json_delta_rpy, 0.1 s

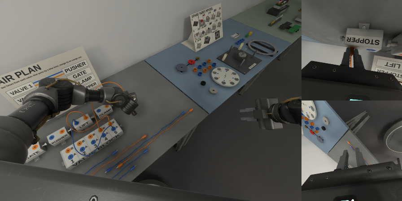R 471 -345 246, 42 29 -86, -86 -18 -48, 22. L 642 245 68, 73 36 -58, -44 90 0, 11. Base. Camera 123 10 752, 59 8 -81, 14 -99 0

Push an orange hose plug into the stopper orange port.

{"right": {"position": {"x": -3.1, "y": 8.8, "z": 5.5}, "rotation": {"roll": 0.0, "pitch": 0.0, "yaw": 1.7}}, "left": {"position": {"x": -0.9, "y": -0.7, "z": 0.5}, "grip": 0.24}}
